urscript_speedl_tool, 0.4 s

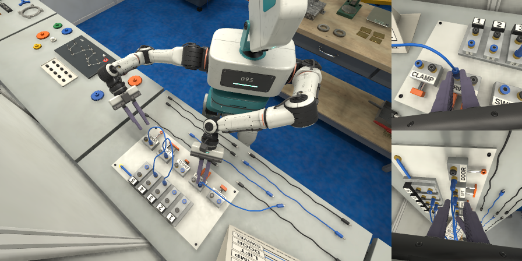R -236 767 463, 47 70 -53, 75 1 67, 28. L 26 844 228, -17 76 -63, -97 0 26, 14. Base. Camera 1767, 0 87 49, 100 0 0

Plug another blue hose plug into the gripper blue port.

speedl(in_tool([0.000, 0.000, 0.000, 0.00, 0.00, 0.00]), a=5) # right
rq_move(200) # right
speedl(in_tool([-0.007, -0.002, 0.010, 0.00, 0.00, 0.00]), a=5) # left
rq_move(255) # left
set_base([0.000, 0.000, 0.000])
